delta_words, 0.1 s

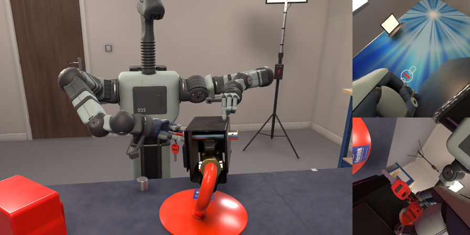R 26 324 829, 96 22 -20, 16 17 97, 29, tips 13 17 104, 21 56 105, 5 61 105, -9 36 47. L 148 263 822, -17 70 -70, 16 72 68, 0, tips 17 -37 68, 14 -43 105, 5 -37 62, -9 -34 56. Camera 565, 0 30 95, 100 0 0

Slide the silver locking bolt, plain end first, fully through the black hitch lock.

R right 7 up 1 near 3 tipaway 0 close 15t502524493i498488497m499487496r500500500 L right 4 down 9 near 3 tipaway 1t501500501i497501499m500500500r500500500
